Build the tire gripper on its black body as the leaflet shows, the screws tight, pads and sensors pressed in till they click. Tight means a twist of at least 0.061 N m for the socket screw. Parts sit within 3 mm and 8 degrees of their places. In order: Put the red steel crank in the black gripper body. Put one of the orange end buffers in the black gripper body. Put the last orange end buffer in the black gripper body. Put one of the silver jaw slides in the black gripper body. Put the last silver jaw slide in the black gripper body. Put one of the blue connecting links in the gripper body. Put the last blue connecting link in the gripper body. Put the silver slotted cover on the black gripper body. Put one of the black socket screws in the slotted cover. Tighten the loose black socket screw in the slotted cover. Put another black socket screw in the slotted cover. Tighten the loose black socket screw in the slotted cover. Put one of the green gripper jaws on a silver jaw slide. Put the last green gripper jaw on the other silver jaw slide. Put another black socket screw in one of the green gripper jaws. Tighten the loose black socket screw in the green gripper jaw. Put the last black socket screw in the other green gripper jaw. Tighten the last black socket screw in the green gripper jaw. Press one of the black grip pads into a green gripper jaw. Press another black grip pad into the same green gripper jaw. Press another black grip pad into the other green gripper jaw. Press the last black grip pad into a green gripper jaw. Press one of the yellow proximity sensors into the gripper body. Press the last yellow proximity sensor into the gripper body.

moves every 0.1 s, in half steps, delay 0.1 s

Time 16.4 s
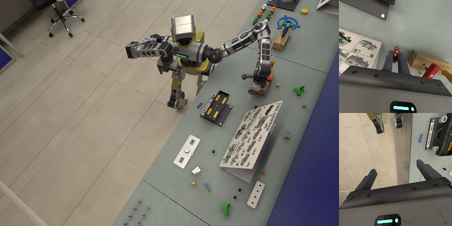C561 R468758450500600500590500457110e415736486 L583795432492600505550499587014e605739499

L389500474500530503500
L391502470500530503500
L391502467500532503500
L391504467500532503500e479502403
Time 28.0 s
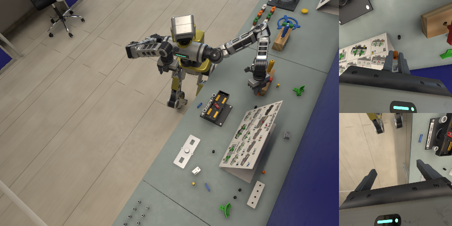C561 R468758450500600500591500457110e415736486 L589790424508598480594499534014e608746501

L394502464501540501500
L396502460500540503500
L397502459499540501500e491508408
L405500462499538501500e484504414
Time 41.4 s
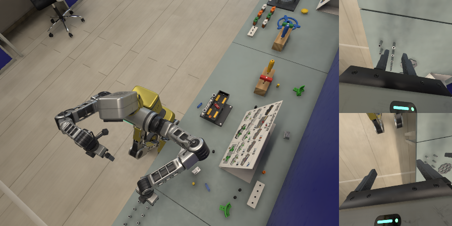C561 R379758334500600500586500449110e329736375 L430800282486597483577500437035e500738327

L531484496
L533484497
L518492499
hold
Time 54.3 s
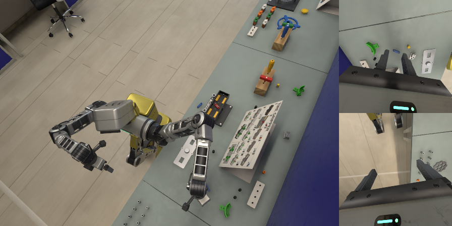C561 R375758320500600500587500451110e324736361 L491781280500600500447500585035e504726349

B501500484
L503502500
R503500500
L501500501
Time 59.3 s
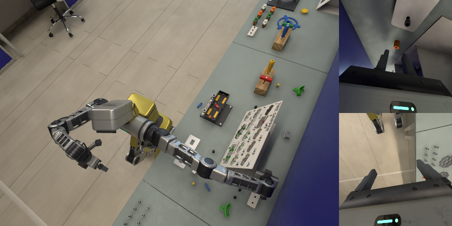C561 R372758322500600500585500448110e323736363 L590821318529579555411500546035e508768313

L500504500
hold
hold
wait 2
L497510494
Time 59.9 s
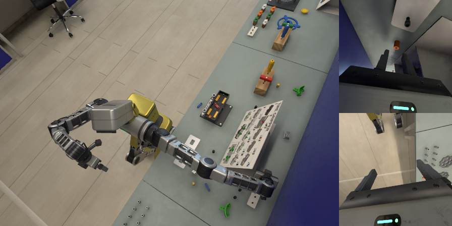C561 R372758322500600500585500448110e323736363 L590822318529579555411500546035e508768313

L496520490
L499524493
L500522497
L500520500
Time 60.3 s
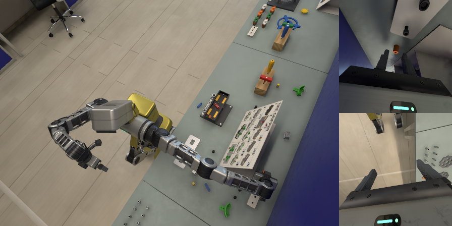C561 R372758322500600500585500448110e323736363 L590826317529578555411500546035e509770313

L500514500499502501500
L500508500
hold
hold
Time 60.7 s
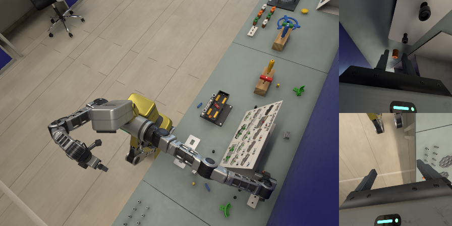C561 R372758322500600500585500448110e323736363 L590828317529579554411500546035e509771314

L500500500500500500464
hold
hold
hold
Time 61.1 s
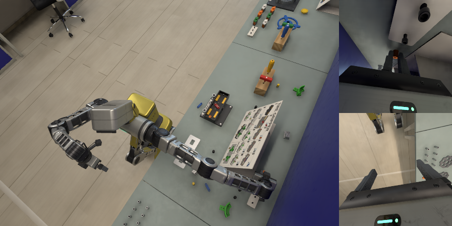C561 R372758322500600500585500448110e323736363 L590828317529579554411500547014e509771314

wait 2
L500484500
L497466497
L487444477
L475430452
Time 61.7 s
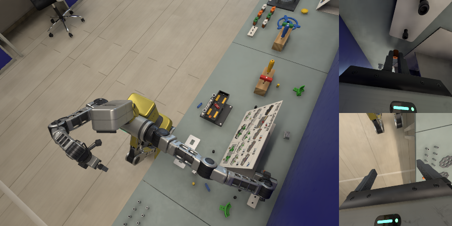C561 R372758322500600500585500448110e323736363 L589824316528579554411500546014e507768312

L463428433
L454438429
L445448425496504504500
L440454422488508508500
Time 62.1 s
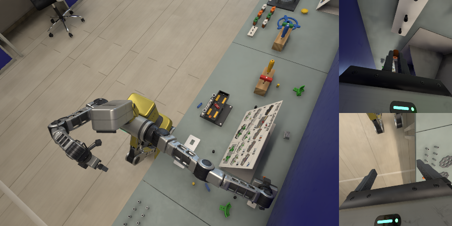C561 R372758322500600500585500448110e323736363 L581809302529579554412500547014e502762308

L435458424484510509500
L434460425484510509500
L431462425485510511500
L430464426485510511500
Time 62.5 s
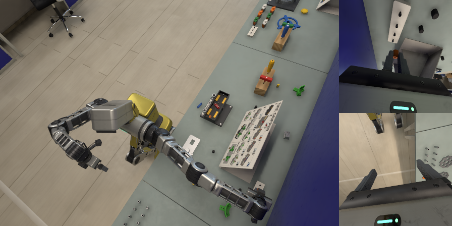C561 R372758322500600500585500448110e323736363 L567800285527586543415500553014e493752303

L427464426485510511500
L425462430485510511500
L418464440485508511500
L410468452485508511500e435448494
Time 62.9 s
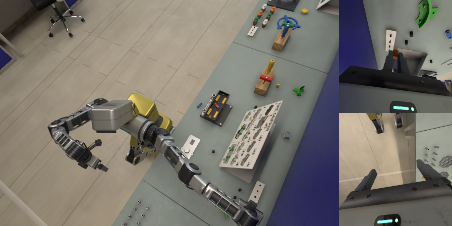C561 R372758322500600500585500448110e323736363 L552792270523592531420500560014e484744302

L401472472487510512500e419432504
L401478490487510512500e423424522
L419484504488506511500e471418557
L442490510494504508500e523428579
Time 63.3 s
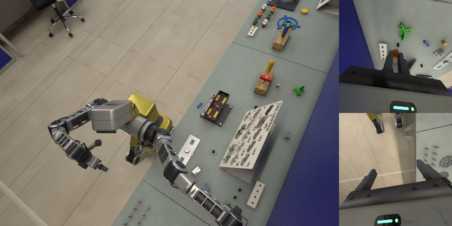C561 R372758322500600500585500448110e323736363 L531787265517596520424500565014e471728307

L453494511495506507500e545446581
L454494509494504505500e542464573
L438492516491506508500e545470581
L415490523490508509500e554474597
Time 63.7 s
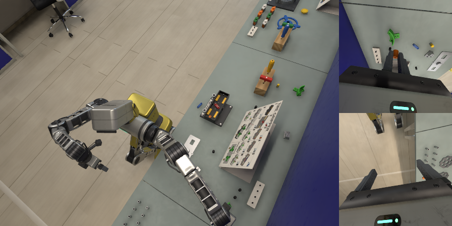C561 R372758322500600500585500448110e323736363 L520785267513598515426500568014e480719324

L401488528488510511500e555484599
L398486528488510514500e550496584
L403490527489508515500e542506567
L413492523491508514500e539512551
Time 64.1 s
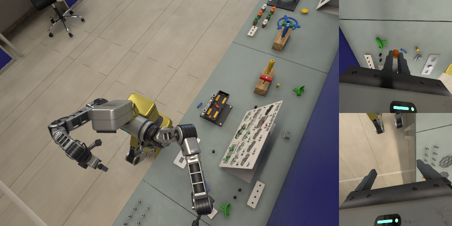C561 R372758322500600500585500448110e323736363 L499783273506600505432500573014e490717343

L431494520493506510500e535518533
L453496514495504507500e530520518
L474500507e521516508
hold
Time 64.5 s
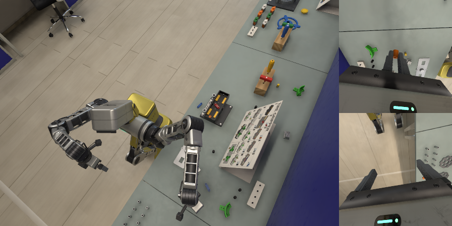C561 R372758322500600500585500448110e323736363 L486781276500600500435500576014e496720348

L499500501
L500500500
hold
B500500503
B500500509
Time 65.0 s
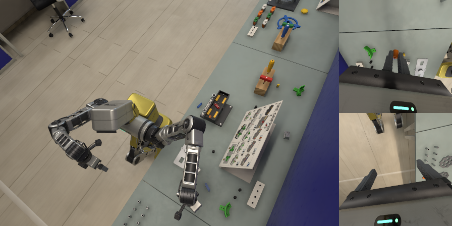C561 R372758322500600500585500448110e323736363 L485781277500600500435500576014e497720348

B500500512
hold
B497500502
B491500500
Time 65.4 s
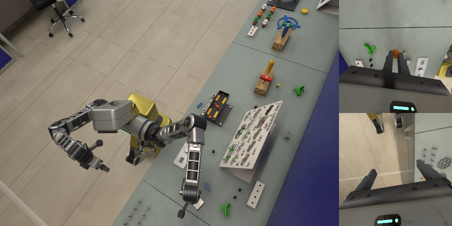C561 R374758321500600500587500450110e324736362 L489781279500600500433500574014e498720350

B485500500
B478500500
B472500500
B466500500
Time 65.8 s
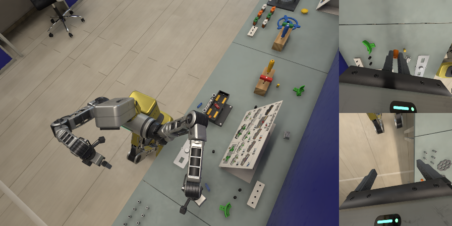C561 R378758327500600500587500450110e329736369 L492782285500600500433500574014e502720358

B461500500
B456500499
B451500499
B446500500
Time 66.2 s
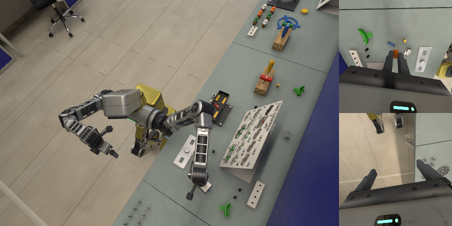C561 R386758342500600500586500450110e338736385 L501781300500600500433500574014e512720374

B442500500
B438500500
B435500500
B432500500
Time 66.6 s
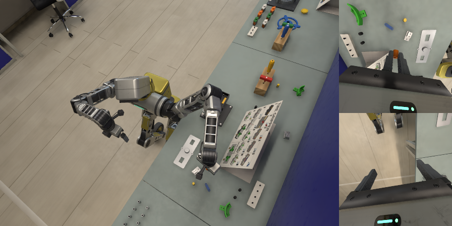C561 R399758364500600500586500450110e351736408 L513781322500600500433500574014e525720396

B430500499
B428500499
B426500500
B425500500
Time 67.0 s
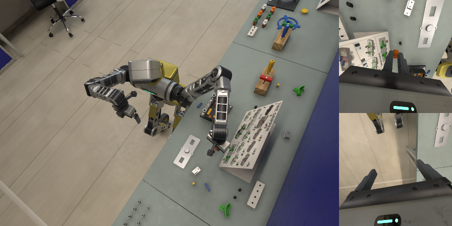C561 R414758391500600500586500450110e367736435 L528781348500600500433500574014e540720423

B425500500
B426500499
B427500499
B429500500
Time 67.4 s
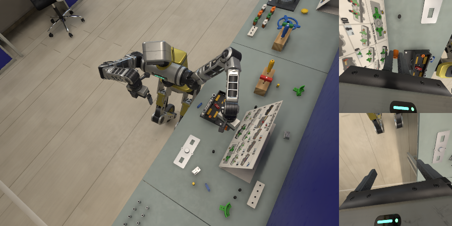C561 R430758419500600500586500449110e383736463 L545781376500600500433500574014e556720450

B430500500
B433500500
B435500500
B439500500
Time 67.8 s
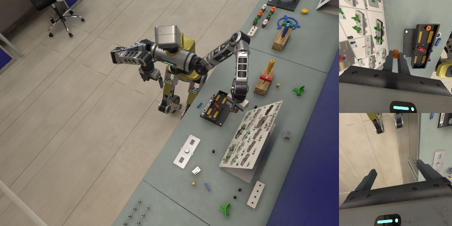C561 R445758444500600500586500449110e397736488 L560781402500600500433500574014e571720476

B443500499
B448500499
B452500500
B457500500
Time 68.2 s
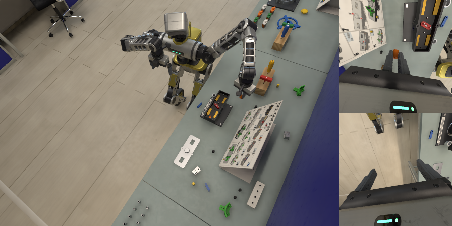C561 R457758465500600500586500449110e409736508 L571781422500600500433500575014e582720495

B462500500
B468500500
B474500500
B481500500
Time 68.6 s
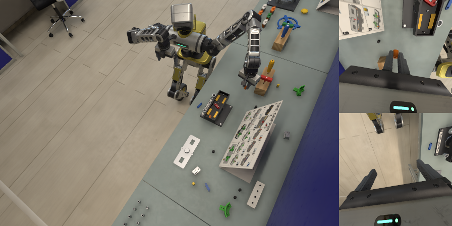C561 R465758478500600500586500449110e416736520 L579781436500600500433500575014e590720508

B487500500
B493500500
B498500505
B500500519
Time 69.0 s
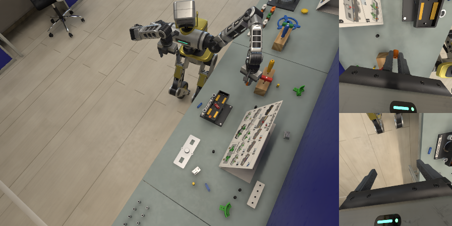C561 R468758483500600500586500449110e418736523 L582781440500600500433500574014e592720511

B500500537
R503500500 L504500502 B500500551
B500500556
B500500550
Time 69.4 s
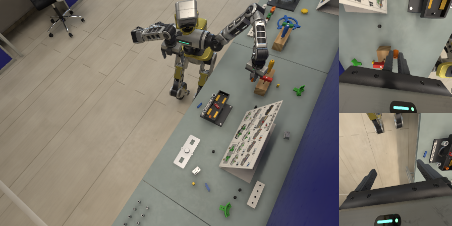C561 R477758479500600500592500460110e424736512 L596781450500600500425500566014e598720524

R500500500 B500500536
B500500517
L497500500 B507500504
R497500500 L496500498 B521500498
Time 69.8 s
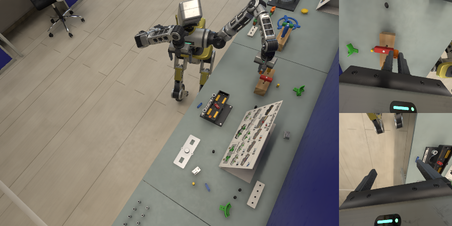C561 R485758477500600500595500468110e427736506 L605781458500600500419500559014e600720529

B537500499
B549500500
B555500500
B556500500
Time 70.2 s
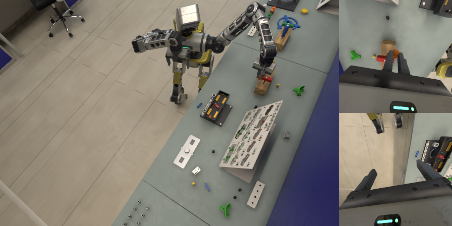C561 R479758461500600500595500468110e421736488 L599781442500600500420500559014e593720511

B551500500
B540500500
B525500500
hold
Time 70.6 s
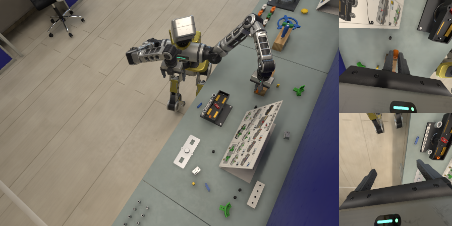C561 R472758441500600500595500468110e415736471 L592782423500600501420500559014e588720494

hold
L494502505501500499500 B500500500
L464514514513498491500e500500489
L430526524525498483500e504504475
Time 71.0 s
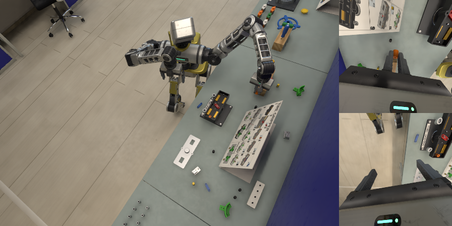C561 R472758441500600500595500468110e415736470 L591782423501600502419500559014e587720493

L414530533529498479500e505508458
L414530536529498479500e504510445
L412530534531498480500e502514431
L411530533531496480500e494516416
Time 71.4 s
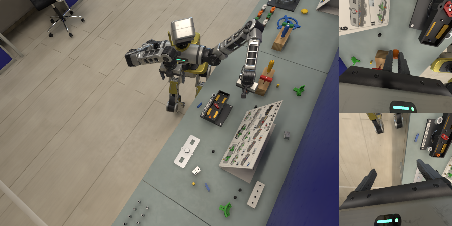C561 R472758441500600500595500468110e415736470 L573788429517596523419501558014e588722481

L411532533531496480500e480514407
L415534532532496482500e464510405
L427538529529498484500e461516411
L441540524523498487500e465522421
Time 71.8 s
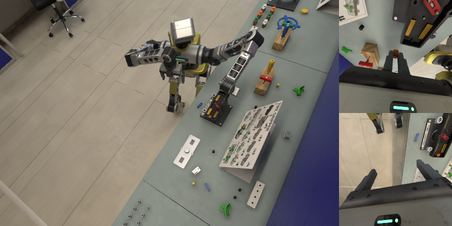C561 R472758440500600500595500468110e415736470 L555795436531585544418501557014e581724462

L463536515514498492500e478520447
L481530506
L493518501
hold
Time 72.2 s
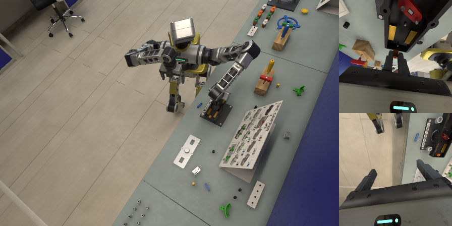C561 R472758440500600500595500468110e415736470 L548802439535579551417500556014e577727454

hold
hold
hold
L503500503
L504502507
